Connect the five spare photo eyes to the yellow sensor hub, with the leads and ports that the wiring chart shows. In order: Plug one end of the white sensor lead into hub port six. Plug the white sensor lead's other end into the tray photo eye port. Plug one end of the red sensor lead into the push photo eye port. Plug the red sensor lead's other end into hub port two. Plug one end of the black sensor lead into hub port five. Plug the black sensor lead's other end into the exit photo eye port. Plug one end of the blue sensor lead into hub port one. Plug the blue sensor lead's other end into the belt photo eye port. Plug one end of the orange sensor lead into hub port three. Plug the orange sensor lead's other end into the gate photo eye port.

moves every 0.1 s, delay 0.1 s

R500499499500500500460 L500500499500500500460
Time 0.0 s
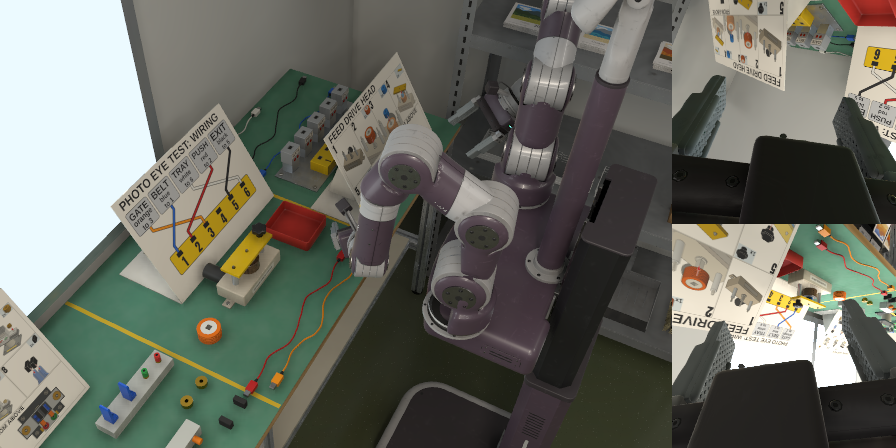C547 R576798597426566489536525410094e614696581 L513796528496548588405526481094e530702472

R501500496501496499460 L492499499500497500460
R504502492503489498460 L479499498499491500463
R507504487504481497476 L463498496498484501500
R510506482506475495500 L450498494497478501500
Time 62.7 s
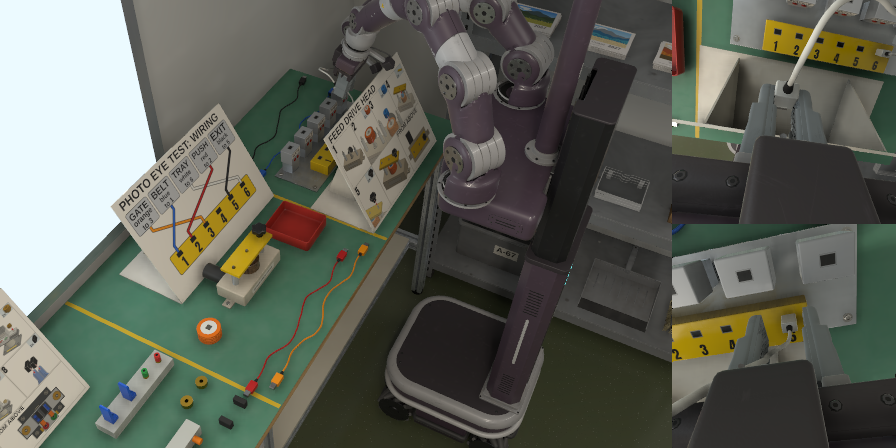C547 R508835694489599506545500589032e559731665 L505796642477597512545500589017e549702586

R535474481
R542473478
R537463481 L500500500
R527452488 L495504508501500501500
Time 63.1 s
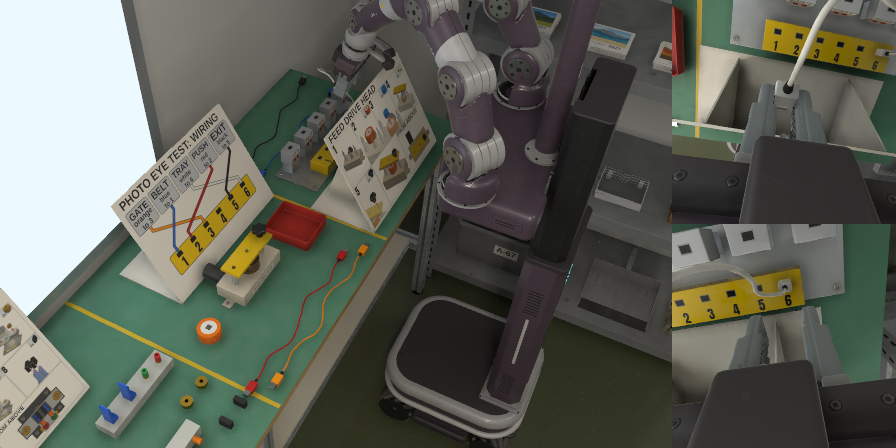C547 R518821688487599507545500589032e569716660 L505796642477597512545500589017e549702586

R518448496499500498508 L490510518501500502500
R517453508498500497500 L483517530501500503500
R519462517498500496500 L478522539502501504500
R519473521498500495500 L475525545503501505500
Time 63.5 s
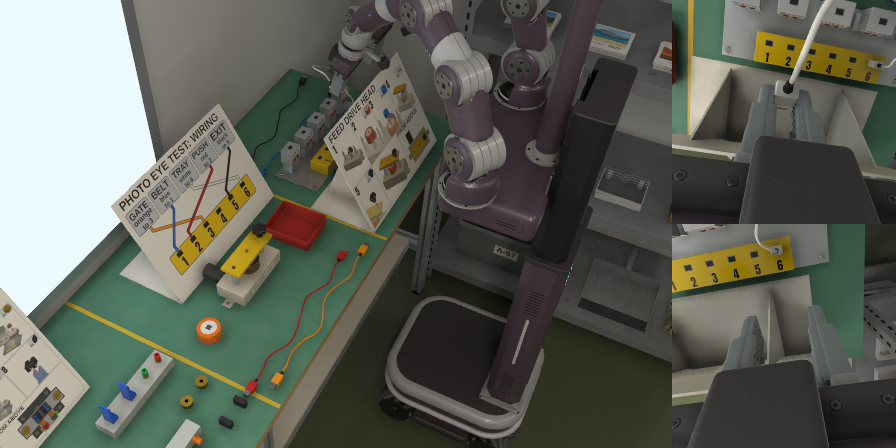C547 R527800687488599506545500589040e581703654 L501800649475596512545500589017e546708593

R517482520498500495500 L475526547504500506500
R513490515 L475529546504500506500
R509494510499500498500 L477534542503500505500
R505497504 L484540528
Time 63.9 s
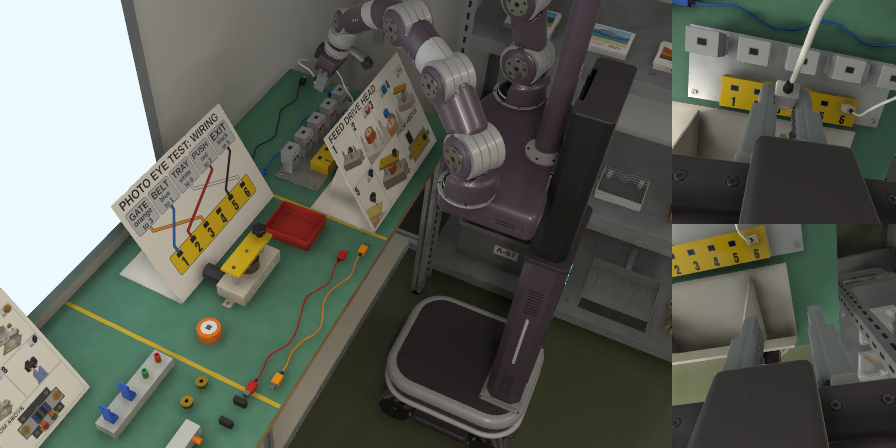C547 R533792695493600504545500589040e585700656 L490812669469594515545501589017e539727607

L492544513502501503500
L497540503502501502500
L500533499
L501523498
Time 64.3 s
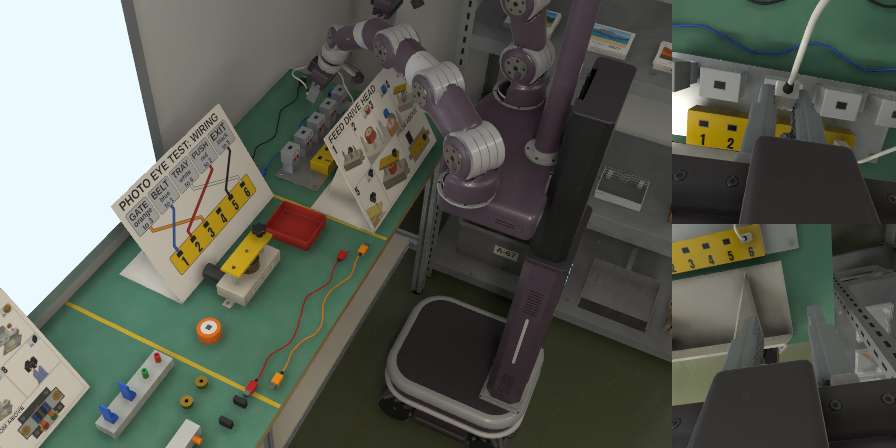C547 R534791697494600503545500589040e585700657 L485830677467593516546501589017e536746613

R501499499 L501516498
L501507499
L501502498
hold
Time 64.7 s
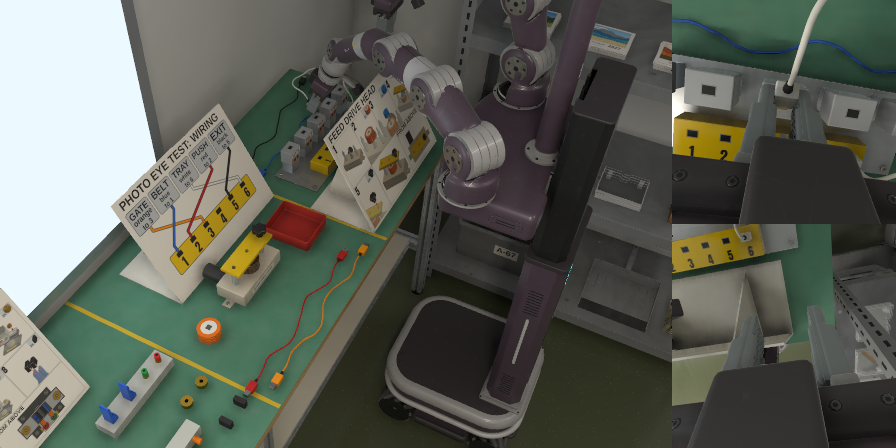C547 R535791697494600503545500589040e585700657 L485837677466593517546500589017e536751614

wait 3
L500499499
L499498498
hold
hold
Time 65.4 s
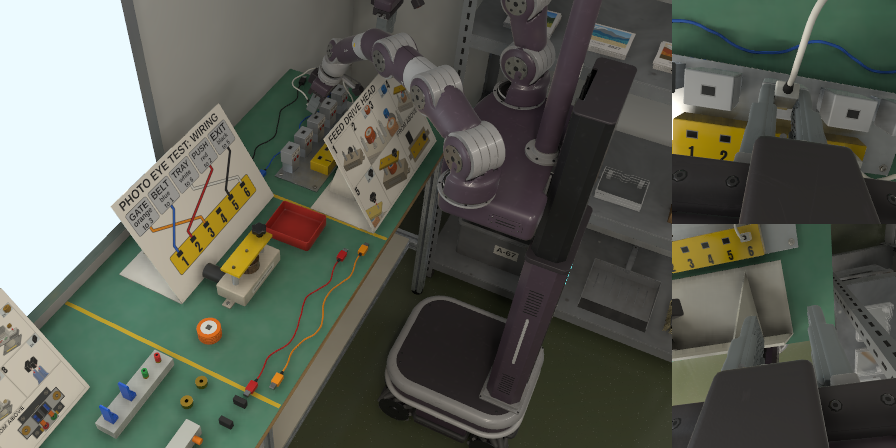C547 R534791697494600503545500589040e585700657 L485837677466593517546500589017e536751614

hold
L503505499
L505510500
L504510500
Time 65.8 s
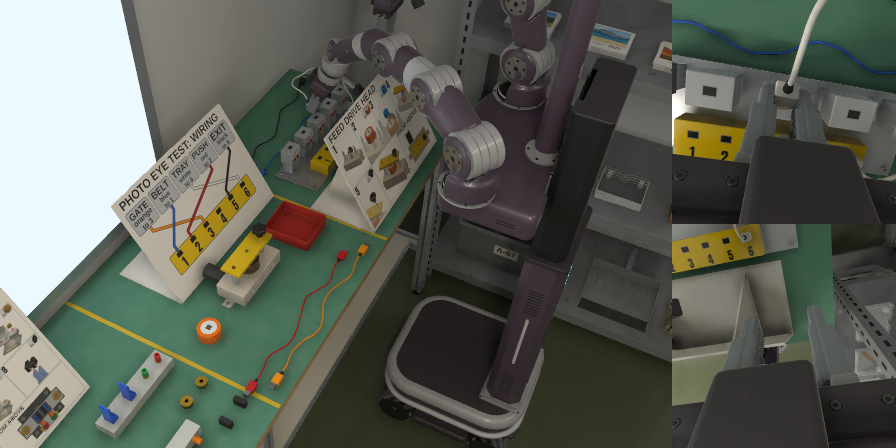C547 R535791697494600503545500589040e585700657 L485838677466593517546500589017e536751614

L502507500
L501504500
L502501501
L502500502
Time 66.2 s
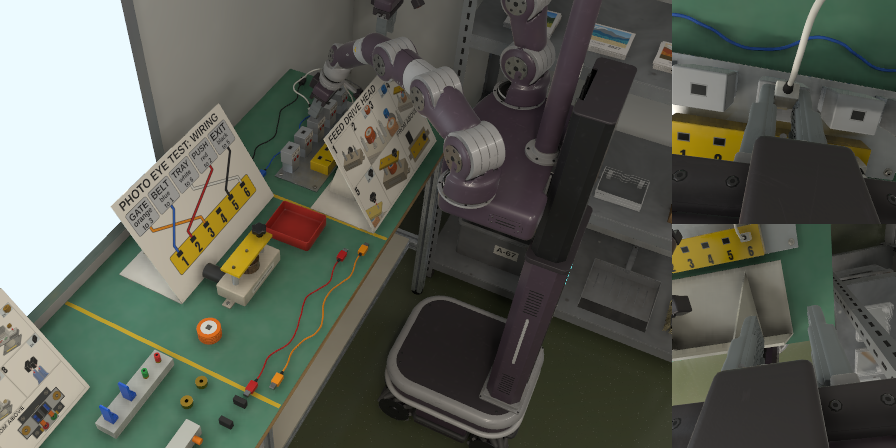C547 R535791697494600503545500589040e585700657 L486842677466593517546500589017e536754615

L503500502
L502501500
L501503498
L503505497
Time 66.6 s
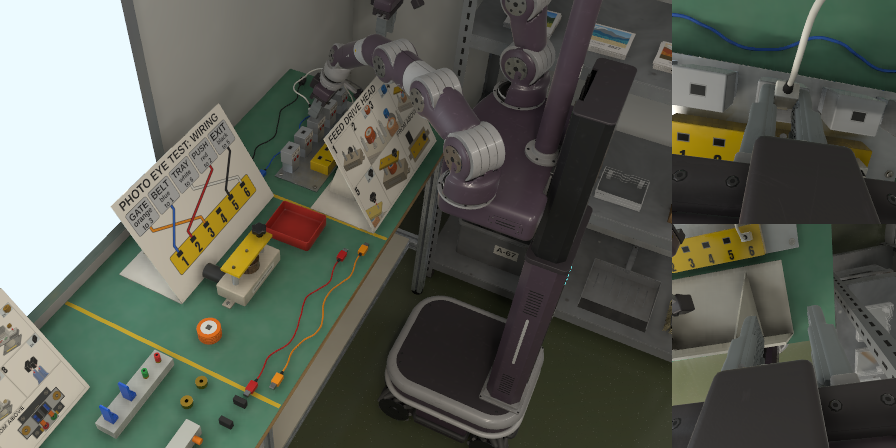C547 R534791696494600503545500589040e585700657 L486842677466592517546501589017e536755615

L505507496
L507506495
L509505494499500498500
L510505494
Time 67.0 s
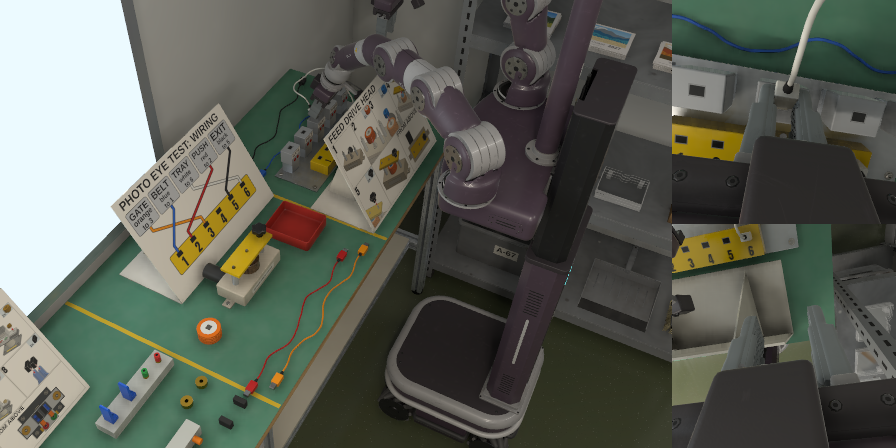C547 R534791697494600503545500589040e585700657 L486842677464592518546500589017e536754615

L511504493498500496500
L512503493
L513503492497500496500
L512503493497500495500
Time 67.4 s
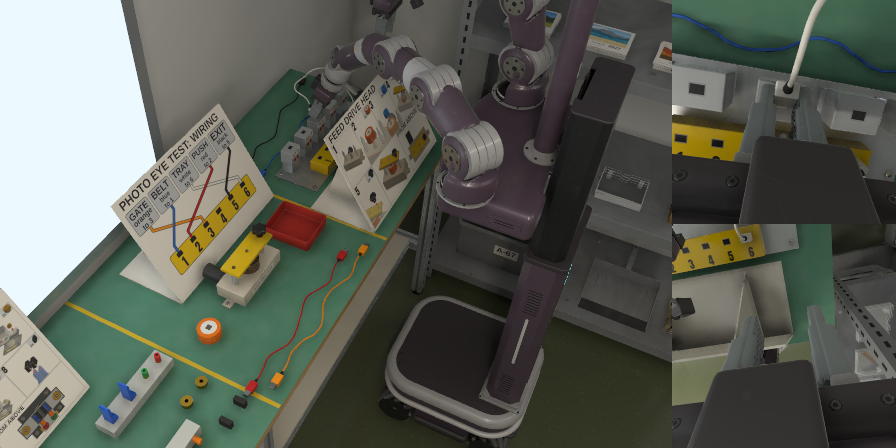C547 R534791697494600503545500589040e586700657 L487842677465592519546499589017e537752615

L511503493497500495500
L510504494498500495500
L509504495498500495500
hold
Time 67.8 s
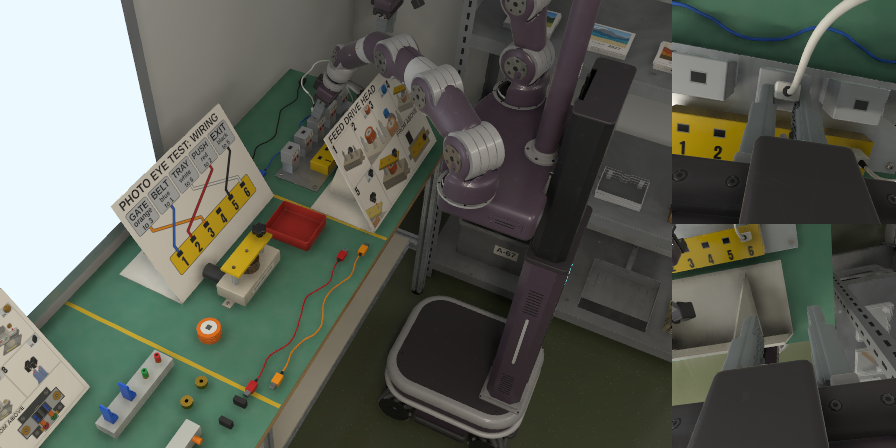C547 R534791697494600503545500589040e586700657 L489842676467593517545500589017e537752615

hold
L506504496
hold
hold
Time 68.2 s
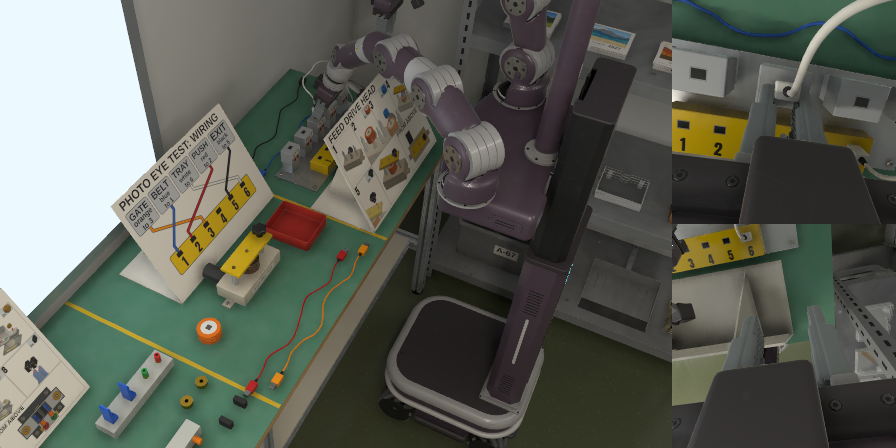C547 R534791697494600503545500589040e586700657 L489842676469594516545500589017e537752615

L502504496500500500500
L499504497502500504500
L500506497
L500509497500500501500
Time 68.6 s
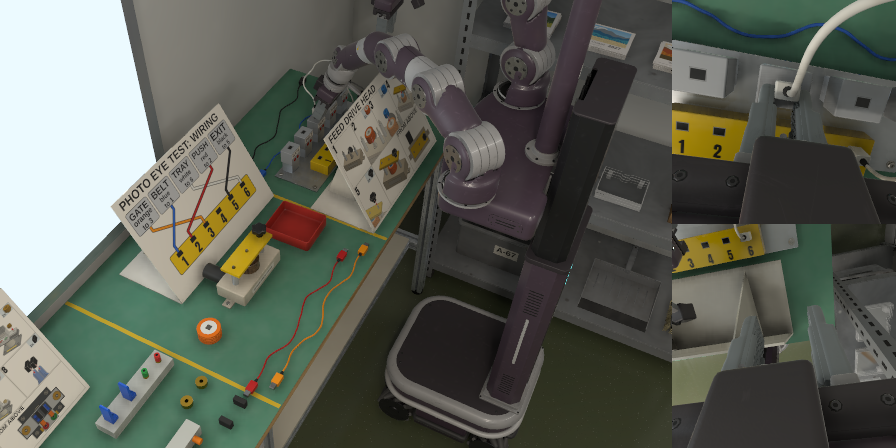C547 R535791697494600503545500589040e586700657 L489842676466592518545500589017e537751615

L501510496500500501500
L502510496501500503500
L502511495501499504500
L503510495501499503500
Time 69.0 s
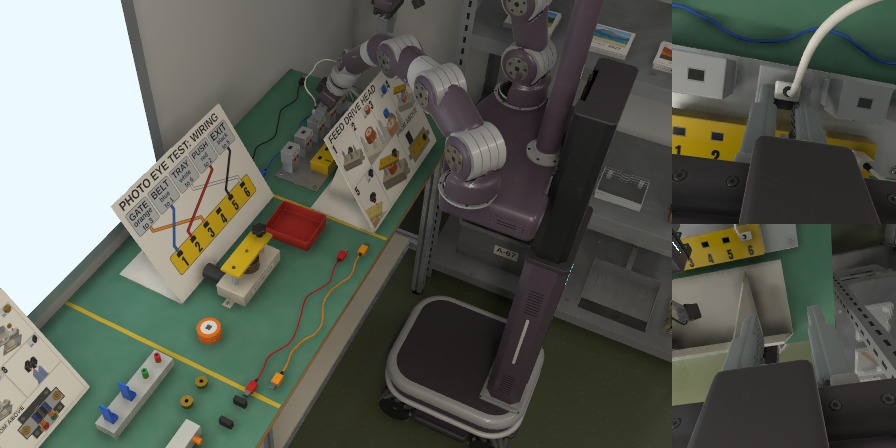C547 R535791697494600503545500589040e585700657 L489844676461590520546500589017e539752614

L501505496500500500500
L499502498497500497500
L498501498
L498501498499500498500
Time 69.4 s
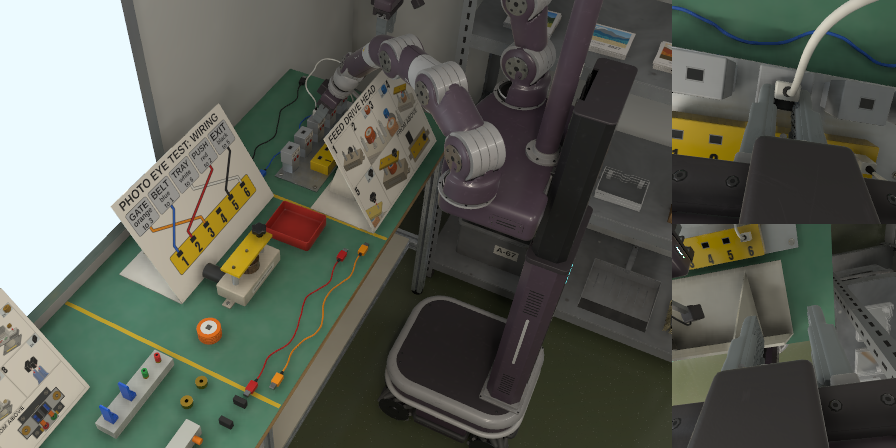C547 R534791697494600503545500589040e585700657 L489844675460589521545500589017e539752614

hold
hold
L500500498
L501499498500499500510
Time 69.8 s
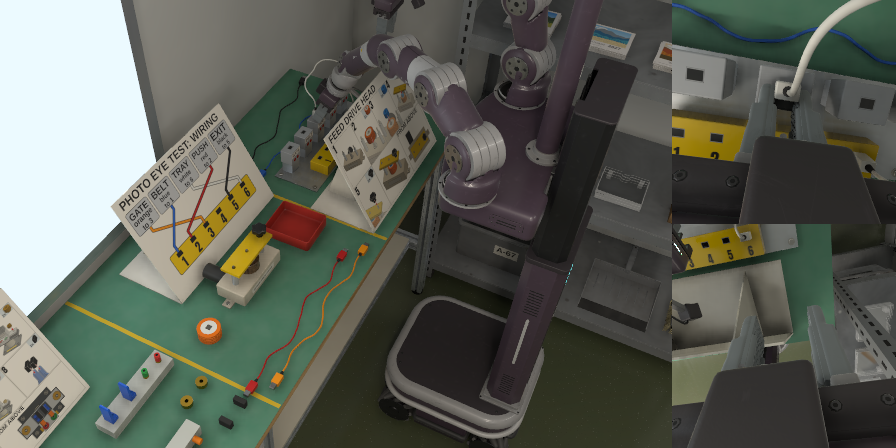C547 R535791697494600503545500589040e585700657 L489844675462590520546500589017e538752614

L501499498500499500509
hold
L501499498
hold
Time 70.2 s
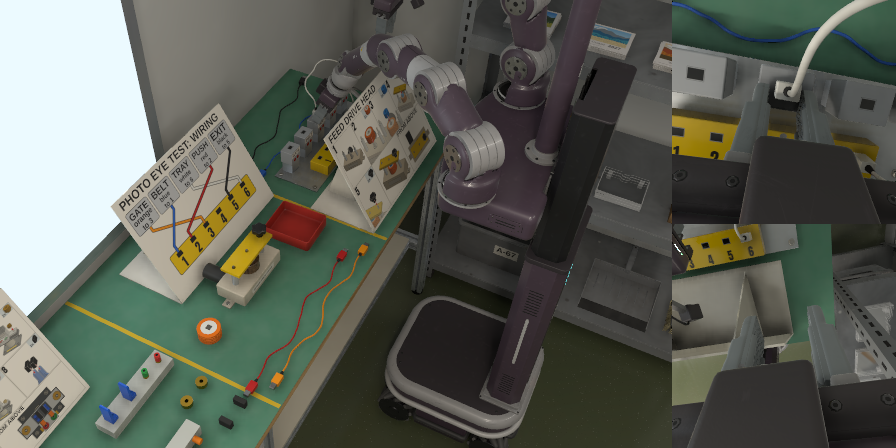C547 R534791697494600503545500589040e585700657 L489844675462590520545500589026e539751614

L500498499
L500496499
L501495498
L501495498
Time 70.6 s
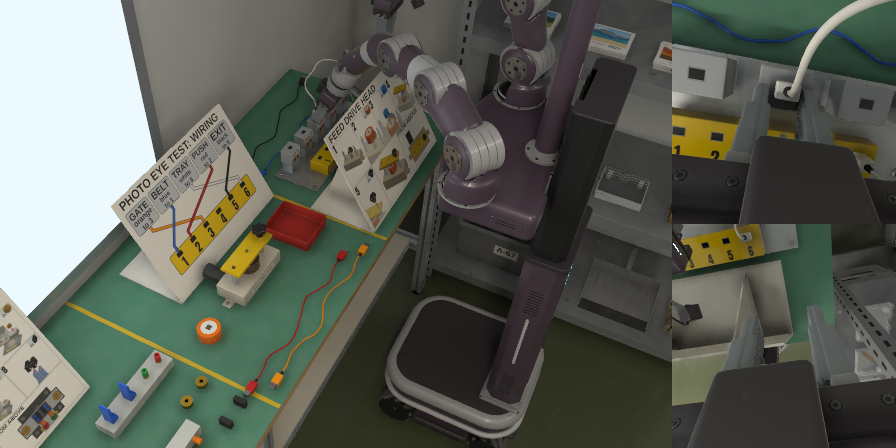C547 R534791697494600503545500589040e585700657 L489843675462590520545500589026e539751614

hold
hold
hold
L500499499500500500474
hold
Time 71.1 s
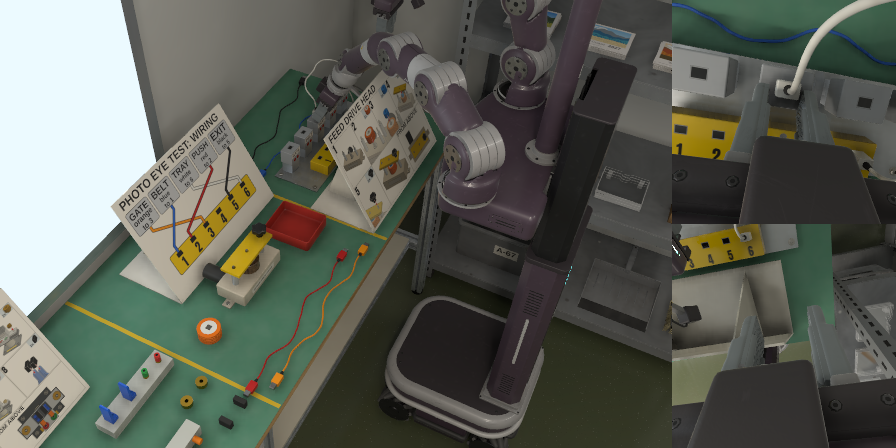C547 R535791697494600503545500589040e585700657 L489843675462590520545500589026e539750614

hold
hold
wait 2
L499500499496500494500
L499501499494500488500
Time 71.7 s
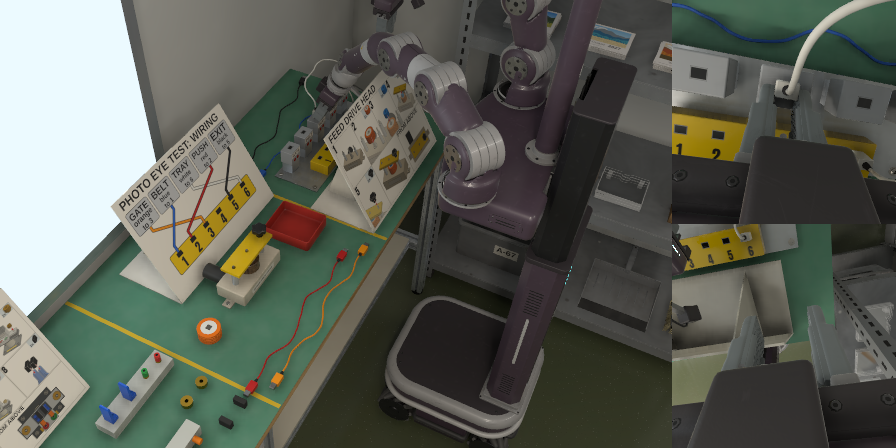C547 R535791697494600503545500589040e585700657 L489843675462591519545500589017e539750614

L500504499496501491500
L501508498
L501511497502500504500
L502513496504500508500
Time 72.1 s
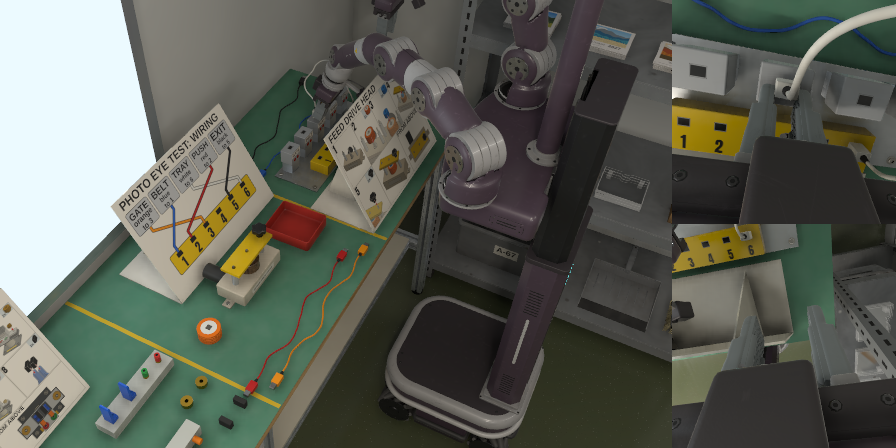C547 R535791696494600503545500589040e585700657 L490843675470594515545500589017e536754615

L503513496504500510500
L503512496503500508500
L502506497500500500500
L500499498496500492500
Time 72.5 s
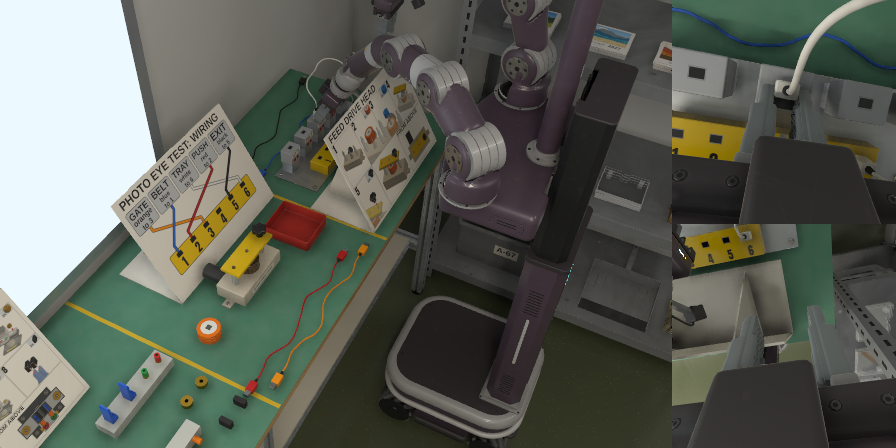C547 R535791696494600503545500589040e585700657 L490844675456587522545500589017e540751614

L500497498496500492500
hold
hold
hold
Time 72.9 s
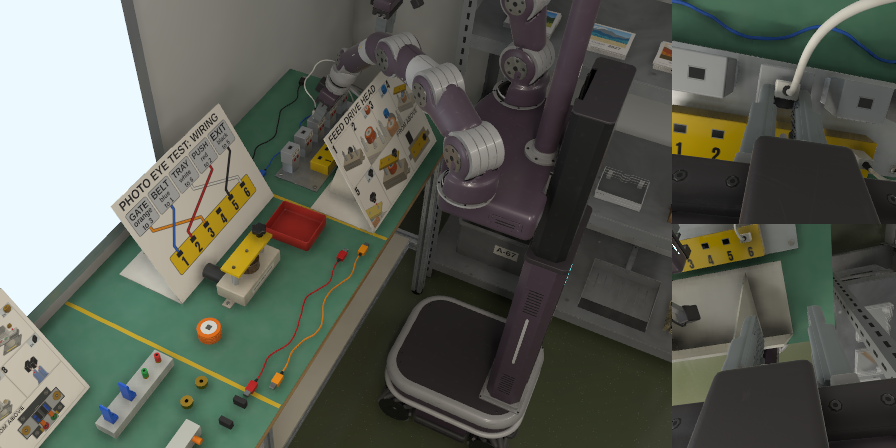C547 R534791697494600503545500589040e585700657 L489843675464591518545500589017e538751615

L500498499
L499498499
hold
L499498499500500500515
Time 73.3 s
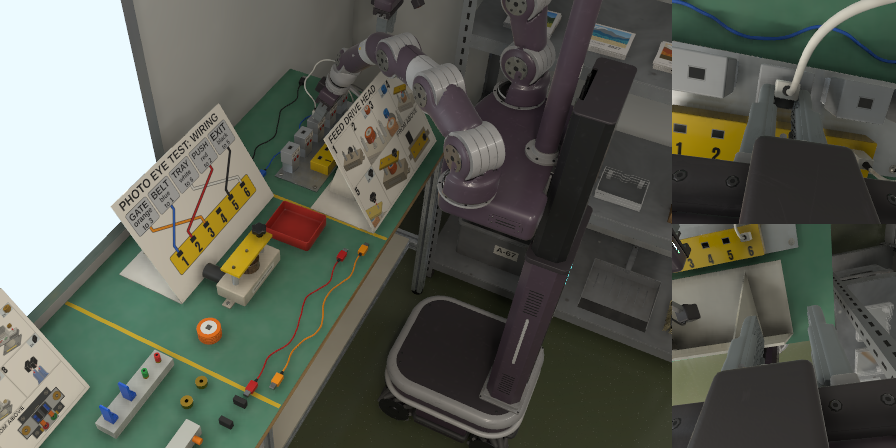C547 R535791697494600503545500589040e585700657 L489843675464592518545500589017e538751615

hold
hold
hold
L501497499
L501487499499501498500
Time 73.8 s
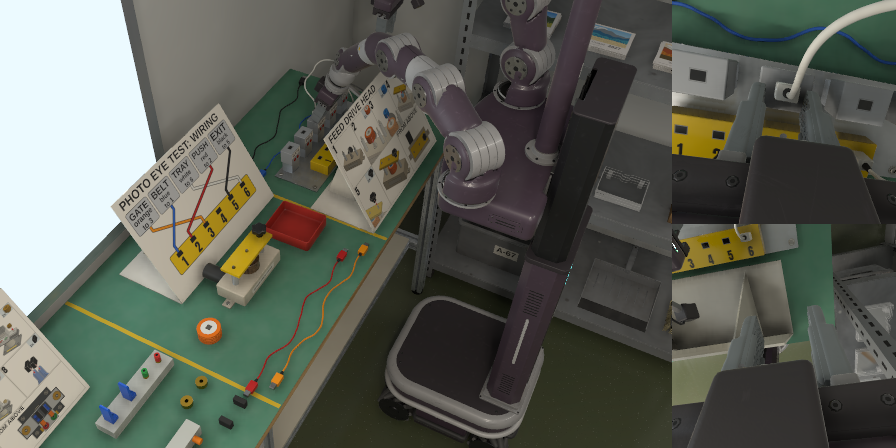C547 R534791697494600503545500589040e585700657 L489843675464592518545500589032e538751615

L500474499498501496500
L499459499496500493500
L502450498495500491500
L514451493497500493500
